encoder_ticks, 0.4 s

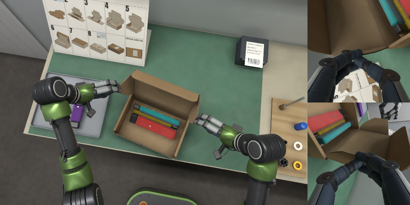R joints -8 9 111 21 -105 -48, 565 -7 965, 39 82 -42, 18 38 91, 0, tips 0 -2 144, 12 2 146, -12 4 145. L joints 27 23 92 26 -110 -75, 624 302 963, 47 -77 -43, -22 36 -90, 0, tips 0 1 143, 12 -2 146, -12 -4 145. Torso joints 604. Base. Camera 391 128 1760, 25 4 -97, 19 -98 1
1957,2152,3316,2291,855,1504,0,0,-2,144,12,2,146,-12,4,145,2351,2307,3095,2348,791,1195,0,0,1,143,12,-2,146,-12,-4,145,604,0,0,2048

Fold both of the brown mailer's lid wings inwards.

1956,2153,3316,2291,855,1506,0,0,2,142,12,-2,144,-12,2,144,2349,2306,3098,2350,790,1198,0,0,-10,137,12,8,141,-12,4,141,604,0,0,2048
